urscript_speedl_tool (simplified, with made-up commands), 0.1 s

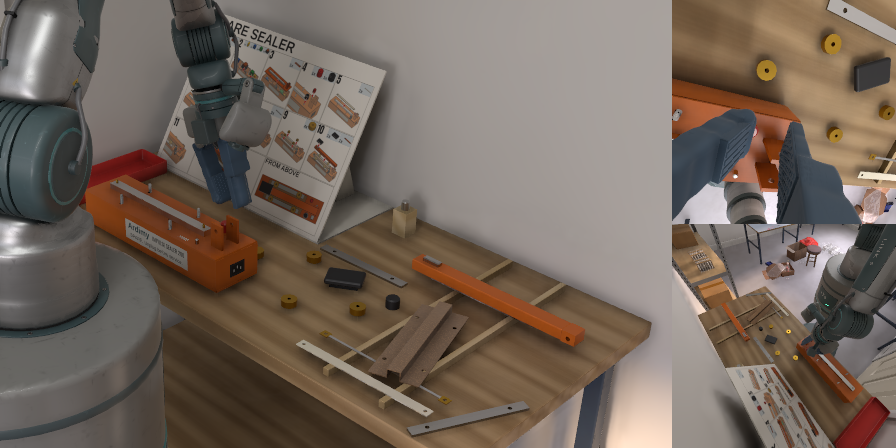R -119 774 1526, 23 95 -19, 72 -30 -62, 24. Base. Camera 895, 2 47 88, 100 -4 0

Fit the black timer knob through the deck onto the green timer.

speedl(in_tool([0.046, 0.112, 0.032, 0.16, -0.15, 0.57]), a=5)
rq_move(193)
set_base([0.000, 0.000, 0.00])
